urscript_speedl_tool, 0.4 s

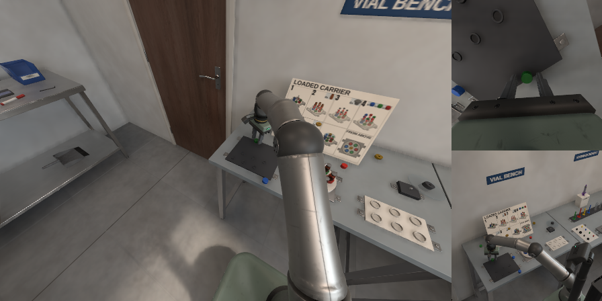R 164 532 591, 0 100 0, -48 0 88, 40. Base. Camera 557, 0 72 69, 100 0 0

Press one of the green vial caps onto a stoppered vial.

speedl(in_tool([0.000, 0.000, 0.000, 0.00, 0.00, 0.00]), a=5)
rq_move(220)
set_base([0.000, 0.000, 0.000])
